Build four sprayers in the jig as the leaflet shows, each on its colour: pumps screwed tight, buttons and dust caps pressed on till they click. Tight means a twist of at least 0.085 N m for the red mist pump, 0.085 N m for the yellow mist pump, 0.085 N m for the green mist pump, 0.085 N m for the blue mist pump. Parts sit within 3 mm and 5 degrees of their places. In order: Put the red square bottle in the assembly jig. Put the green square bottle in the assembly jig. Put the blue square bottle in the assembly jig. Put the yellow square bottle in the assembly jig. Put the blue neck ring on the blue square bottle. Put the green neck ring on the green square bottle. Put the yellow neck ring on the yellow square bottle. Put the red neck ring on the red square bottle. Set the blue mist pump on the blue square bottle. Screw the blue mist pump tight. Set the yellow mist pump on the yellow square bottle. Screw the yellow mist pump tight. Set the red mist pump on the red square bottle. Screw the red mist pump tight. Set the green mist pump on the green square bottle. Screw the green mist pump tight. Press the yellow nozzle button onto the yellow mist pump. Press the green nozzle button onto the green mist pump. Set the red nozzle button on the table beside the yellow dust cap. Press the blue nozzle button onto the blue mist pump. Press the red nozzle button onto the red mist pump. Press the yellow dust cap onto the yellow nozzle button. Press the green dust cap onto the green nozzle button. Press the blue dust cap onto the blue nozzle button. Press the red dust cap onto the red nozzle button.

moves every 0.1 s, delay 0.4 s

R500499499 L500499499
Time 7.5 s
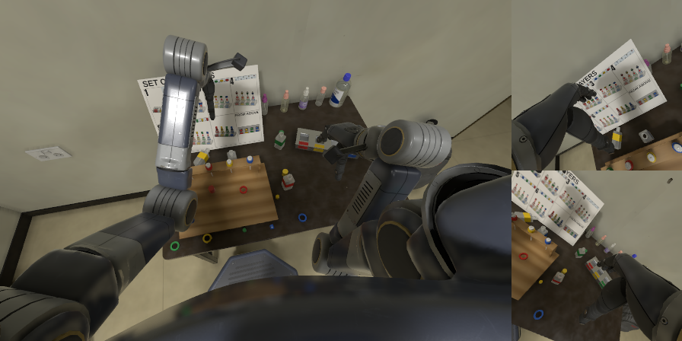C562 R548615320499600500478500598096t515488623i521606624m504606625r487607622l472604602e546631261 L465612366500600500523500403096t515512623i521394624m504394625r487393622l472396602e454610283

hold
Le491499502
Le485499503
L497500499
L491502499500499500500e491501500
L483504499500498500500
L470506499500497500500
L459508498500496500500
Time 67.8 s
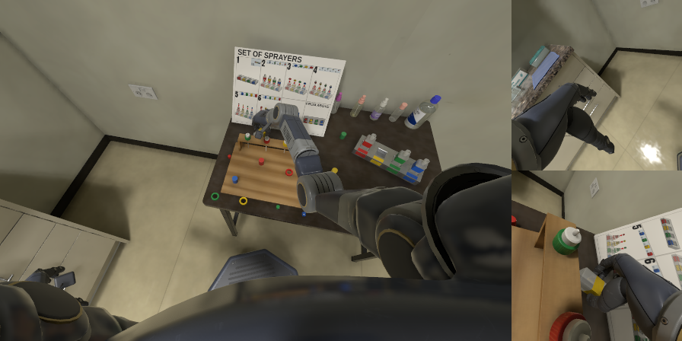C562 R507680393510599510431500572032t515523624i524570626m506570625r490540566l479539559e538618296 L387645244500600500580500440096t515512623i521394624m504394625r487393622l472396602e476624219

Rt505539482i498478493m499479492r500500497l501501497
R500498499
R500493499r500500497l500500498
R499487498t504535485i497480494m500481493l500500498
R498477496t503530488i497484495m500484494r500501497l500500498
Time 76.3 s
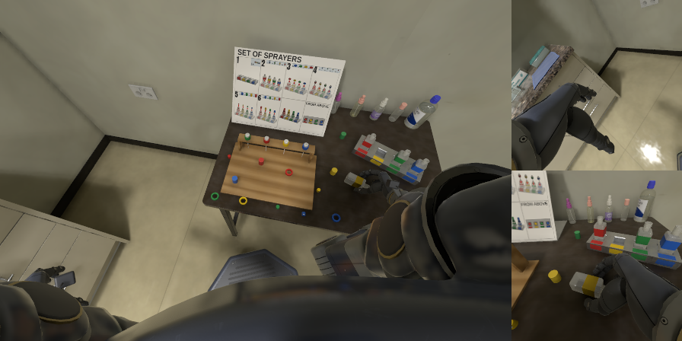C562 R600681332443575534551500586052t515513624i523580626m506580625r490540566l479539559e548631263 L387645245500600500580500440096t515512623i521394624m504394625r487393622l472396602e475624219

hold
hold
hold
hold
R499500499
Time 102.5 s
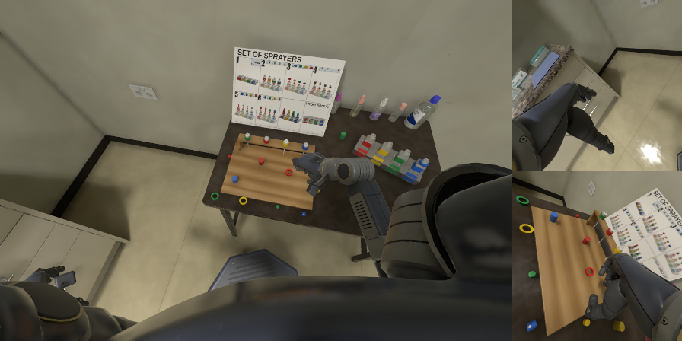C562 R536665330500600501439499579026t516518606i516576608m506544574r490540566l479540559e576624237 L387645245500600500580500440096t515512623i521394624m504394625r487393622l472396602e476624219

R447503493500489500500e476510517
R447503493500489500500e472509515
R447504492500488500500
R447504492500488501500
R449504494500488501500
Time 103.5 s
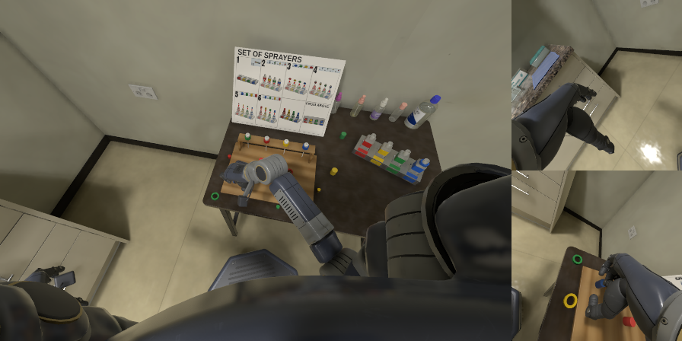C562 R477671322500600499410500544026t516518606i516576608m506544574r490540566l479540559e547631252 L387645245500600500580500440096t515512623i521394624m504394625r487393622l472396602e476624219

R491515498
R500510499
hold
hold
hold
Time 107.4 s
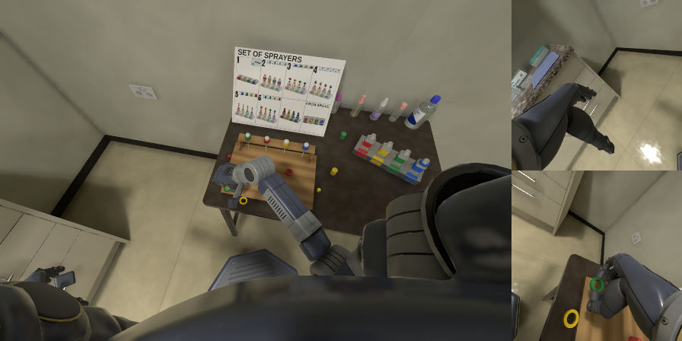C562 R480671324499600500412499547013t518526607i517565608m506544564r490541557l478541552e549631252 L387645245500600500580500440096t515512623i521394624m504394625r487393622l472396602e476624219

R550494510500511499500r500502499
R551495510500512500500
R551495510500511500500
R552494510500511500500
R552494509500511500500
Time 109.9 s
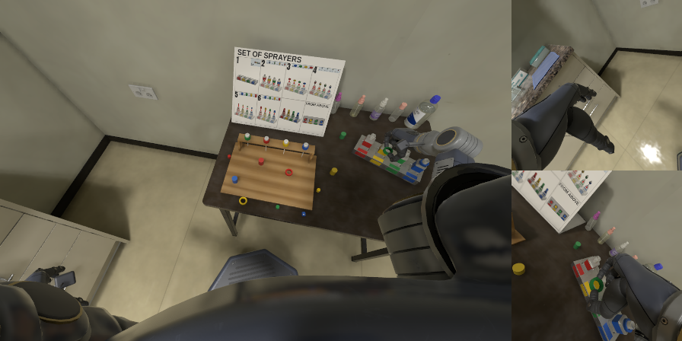C562 R622654352499600501500499600013t518526607i517565608m506545563r490543556l478541551e594615255 L387645245500600500580500440096t515512623i521394624m504394625r487393622l472396602e475624219

R515516502500503499500e508493505
R504512499
R499506499
hold
hold
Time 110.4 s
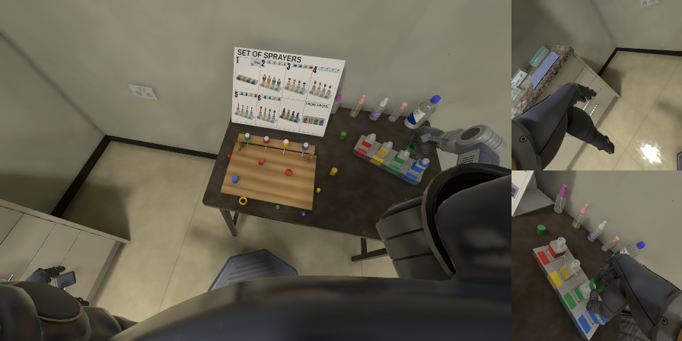C562 R642660355499600501514499599013t518526607i517565608m506545563r490543556l478541551e602608261 L387645245500600500580500440096t515512623i521394624m504394625r487393622l472396602e475624219

hold
hold
R498499498t499505497i502490495
hold
hold
hold
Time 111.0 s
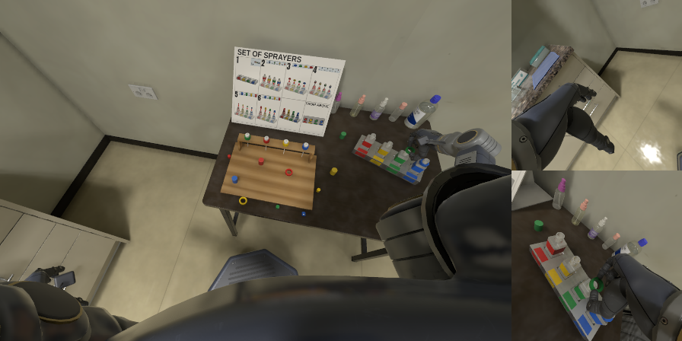C562 R642661355499600502514498599013t518526607i517565608m506545563r490543556l478541551e602608261 L387645245500600500580500440096t515512623i521394624m504394625r487393622l472396602e475624219

R499499500
hold
R499500500
R499502500
R498503499
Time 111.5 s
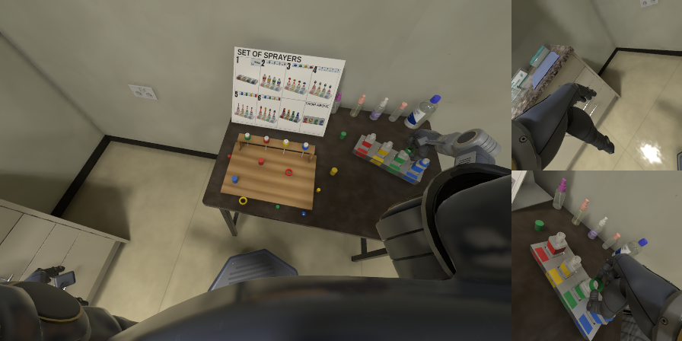C562 R641661355499600502514498599013t518526607i518565608m506545563r490543556l478541551e602608261 L387645245500600500580500440096t515512623i521394624m504394625r487393622l472396602e475624219

R498503499
R499503499
R499503499
R499503499
R499504499
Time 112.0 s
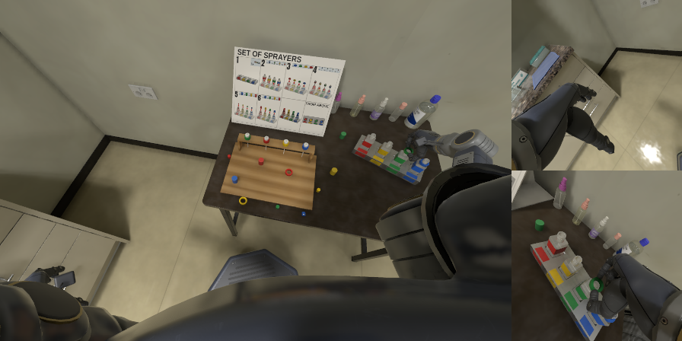C562 R641663356499600502514498599013t517526607i518565608m506545563r490543556l478541551e602609261 L387645245500600500580500440096t515512623i521394624m504394625r487393622l472396602e475624219

R499504499
R500504499
R500503499
R499503499
R499503499
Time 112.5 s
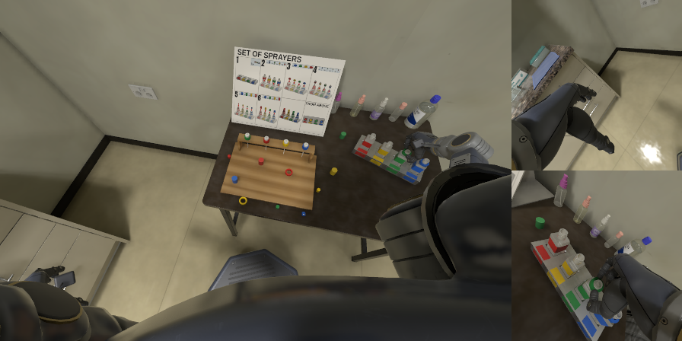C562 R641666356499600502514498599013t517526607i518565608m506545563r490543556l478541551e601609262 L387645245500600500580500440096t515512623i521394624m504394625r487393622l472396602e475624219

hold
R499499499
hold
hold
hold
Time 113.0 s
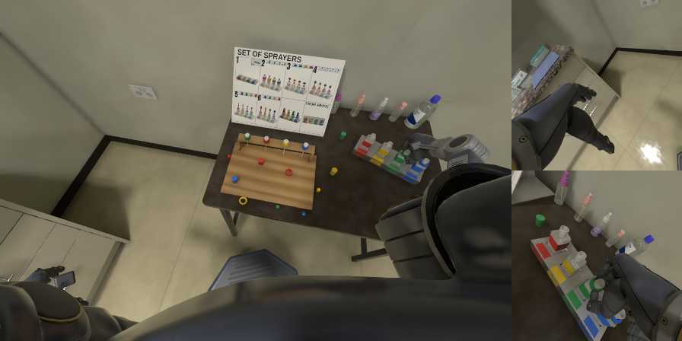C562 R641667356499600502514498599013t517526607i518565608m506545563r490543556l478541551e601609262 L387645245500600500580500440096t515512623i521394624m504394625r487393622l472396602e475624219

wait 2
Rt499505498i502491496
Rt500502499i501495498
Rt500499500i499500500
Rt500498500i499502500
Rt500496500i500503500
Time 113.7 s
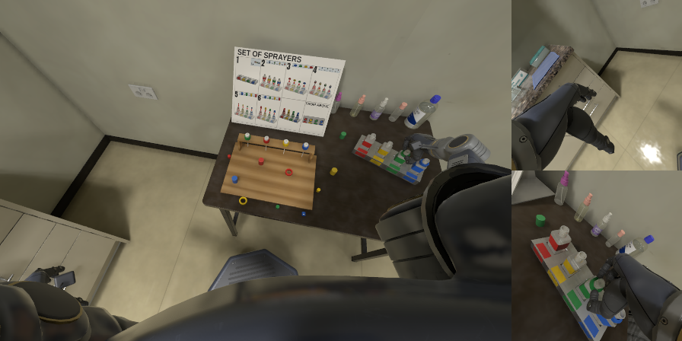C562 R641667356499600502514498599013t517526607i518565608m506545563r490543556l478541551e601609262 L387645245500600500580500440096t515512623i521394624m504394625r487393622l472396602e475624219

Rt500496500i500504500
Rt499492500i499510499m500499503r500498502l500499502
Rt497492500m500499506r500499504l501497503
Rt497493500r500497505l500498505
Rt500499499i500501500m500500506r500499506
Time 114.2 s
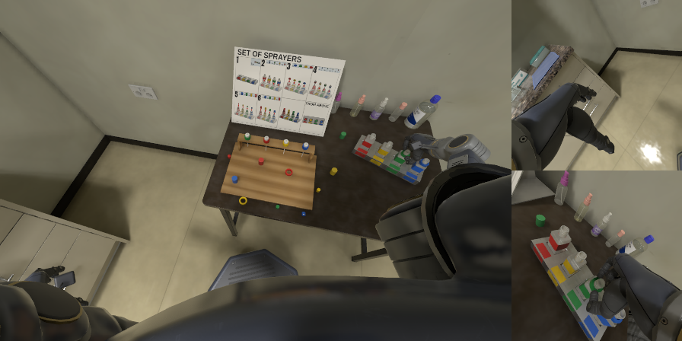C562 R641667356499600502514498599017t517524607i518567608m506545563r490543556l478541551e601609262 L387645245500600500580500440096t515512623i521394624m504394625r487393622l472396602e475624219

Rt501502500m500500506l500500502
Rm500500505r500500504l501500502
Rm500500503
R500496500m500500503r500500502l501500502
R499490500m500500503r500500502l500500502
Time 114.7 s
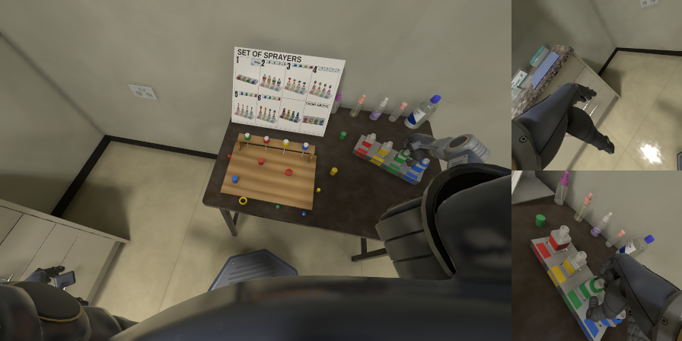C562 R641667355499600502514498599029t515516607i516576607m506544570r490540562l478539556e601609262 L387645245500600500580500440096t515512623i521394624m504394625r487393622l472396602e475624219

R497482499
R493475497500499500500m500501500
R481476493500495500500m500500499
R465483489500491500500
R454492487500488500500e485514482
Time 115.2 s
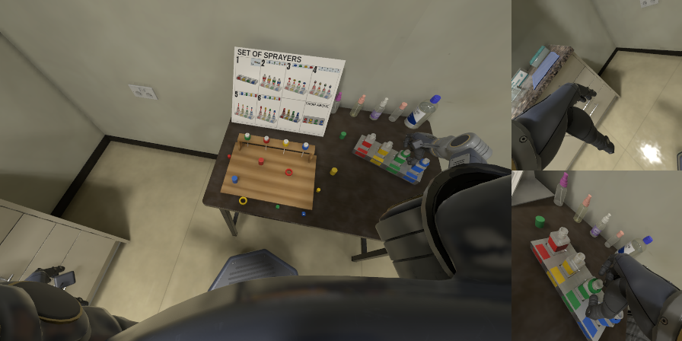C562 R641664356499600502514498599026t516518607i517575607m506543575r490540566l479539559e602608261 L387645245500600500580500440096t515512623i521394624m504394625r487393622l472396602e475624219

R450500486500487500500e481517483
R448505486500486500500e480516484
R447506487499486500500e479515486
R447506487499486501500e478514489
R448507487500486501500e477513490
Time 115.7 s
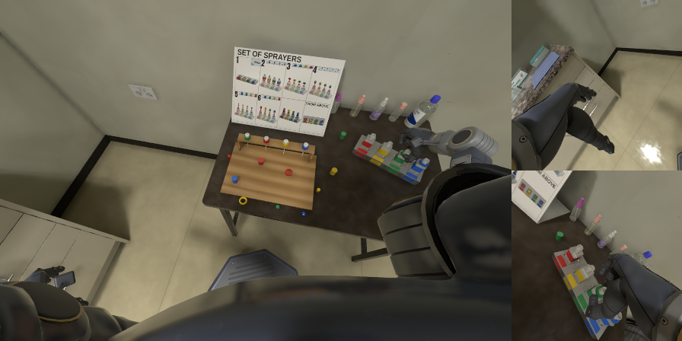C562 R625656351500600502500498600026t516518607i517575607m506543574r490540566l478539559e596614252 L387645245500600500580500440096t515512623i521394624m504394625r487393622l472396602e475624219

R448507487500486500500e477512490
R448506486499486500500e476511491
R449505486499486500500e476510492
R449505486500486501500e476509492
R449505486499486501500e479507493
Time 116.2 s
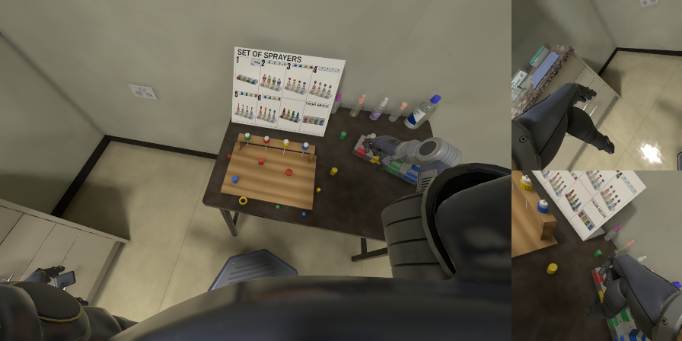C562 R596660344500600502473498596026t516518607i517575607m506543574r490540566l478539559e583622245 L387645245500600500580500440096t515512623i521394624m504394625r487393622l472396602e475624219

R450505487499486500500e485504493
R450506487500486500500e493501492
R450505487500486500500e500498493
R450504486499486500500e505497495
R450505486499486501500e506497498
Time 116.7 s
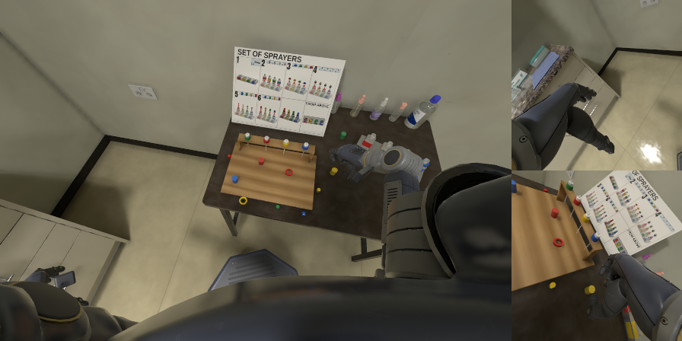C562 R567663336499600501449499586026t516518607i517575607m506543574r490540566l478539559e571626240 L387645245500600500580500440096t515512623i521394624m504394625r487393622l472396602e475624219

R450506485500486501500e506498501
R449506485500486501500e504500504
R449505486500486500500e499503509
R448503487500486500500e493505513
R447504487500486501500e489506514
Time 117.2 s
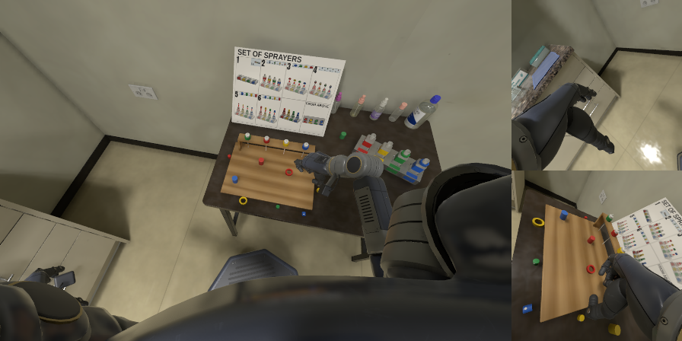C562 R540666329500600500428499569026t516518607i517575607m506543574r490540566l478539559e573625238 L387645245500600500580500440096t515512623i521394624m504394625r487393622l472396602e475624219

R448506486499487501500e485507514
R450508486499487500500e481507514
R451510488500486500500
R458514490501488500500
R469519492500492500500
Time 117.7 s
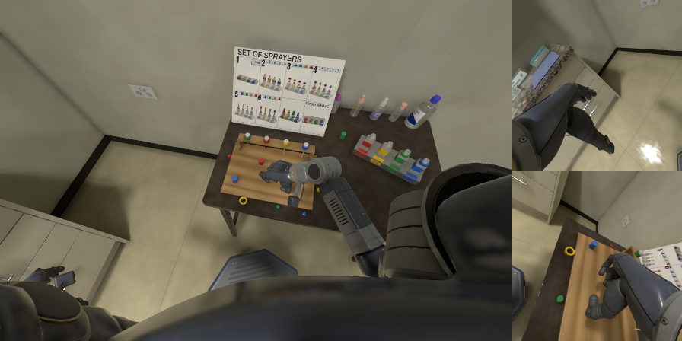C562 R511669321499600500412499547026t516518607i517575607m506543574r490540566l478539559e569628244 L387645245500600500580500440096t515512623i521394624m504394625r487393622l472396602e475624219

R481518494500495501500
R492514497
R499509499
hold
hold
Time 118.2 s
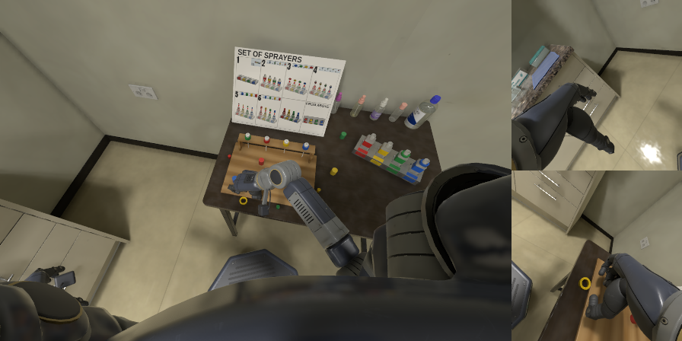C562 R488677316500600499404500528026t516518607i517575607m506543574r490540566l478539559e559630249 L387645245500600500580500440096t515512623i521394624m504394625r487393622l472396602e476624219

hold
hold
hold
R501500499
R502500500
hold
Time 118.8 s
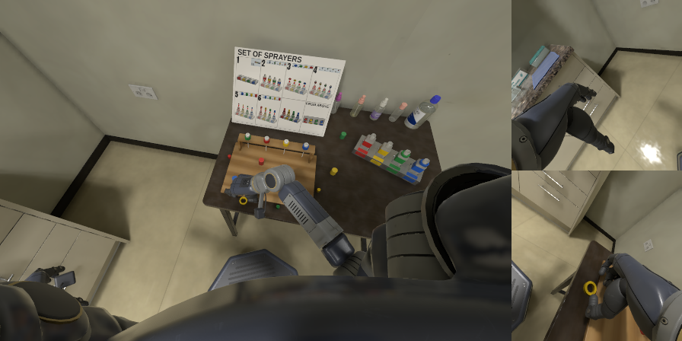C562 R487680315499600499404499527026t516518607i517575607m506543574r490540566l478539559e559630249 L387645245500600500580500440096t515512623i521394624m504394625r487393622l472396602e476624219

hold
R500500499
R500504499
R501508498
R501512498
R501513499
R500510499
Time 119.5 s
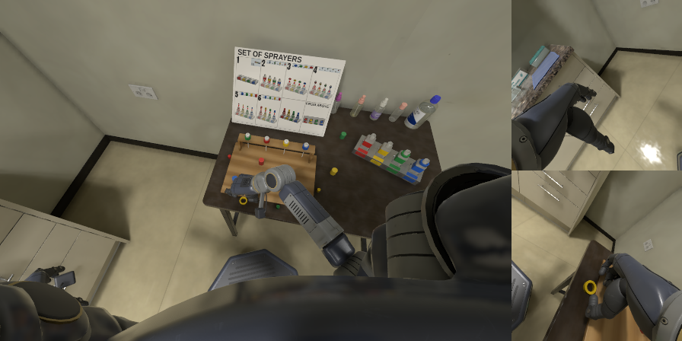C562 R488681316499600499404499527026t516518607i517575607m506543574r490540566l478539559e559630249 L387645245500600500580500440096t515512623i521394624m504394625r487393622l472396602e476624219

R500506499t501504499i500496500
R500503500t502512499i501488500
hold
R501501499i501491501
R501501499500499500500t499498500i500501500
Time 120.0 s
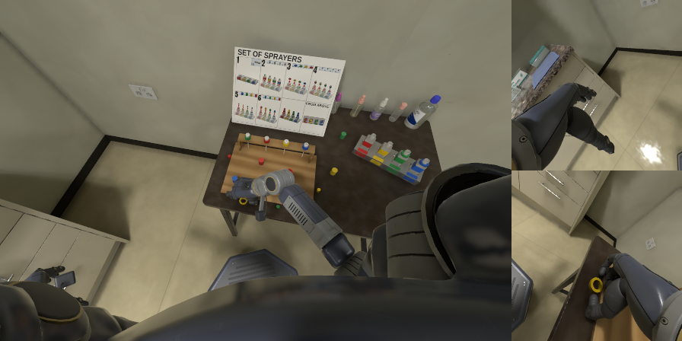C562 R488687315499600499404499527026t516518607i517575607m506543574r490540566l478539559e559630249 L387645245500600500580500440096t515512623i521394624m504394625r487393622l472396602e476624219

Rt499496499i501497498m500500499r500500498l501500499
Rt499500498i501495497m500500497r500500497l501500497
Rt500503499i501494498
Rt501505499i501493499m500500497r500500497
R500499499t501507499m500500497r500500497l501500497
